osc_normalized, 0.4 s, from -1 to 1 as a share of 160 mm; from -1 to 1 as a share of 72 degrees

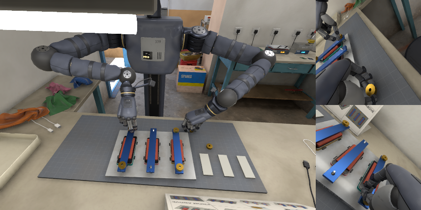R 443 -59 67, 2 1 -100, 99 12 2, 0, tips 20 47 120, 23 54 125, 8 59 126, -10 43 56, -22 42 51. L 394 206 23, 0 -1 -100, 0 100 -1, 18, tips 14 -28 124, 24 -61 126, 6 -61 125, -10 -42 56, -22 -42 51. Base. Camera 899 58 533, -80 -2 -60, -4 100 2

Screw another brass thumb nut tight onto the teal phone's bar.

[0.002, 0.000, 0.000, 0.002, 0.003, 0.130, 0.28, -0.033, -0.306, 0.111, 0.029, 0.235, 0.062, 0.020, 0.217, 0.066, 0.002, -0.018, 0.053, 0.004, -0.016, 0.042, 0.000, 0.000, 0.000, 0.000, 0.000, 0.000, 0.94, 0.000, 0.000, 0.000, 0.000, 0.000, 0.000, 0.000, 0.000, 0.000, 0.000, 0.000, 0.000, 0.000, 0.000, 0.000, -0.001, 0.000, -0.001]
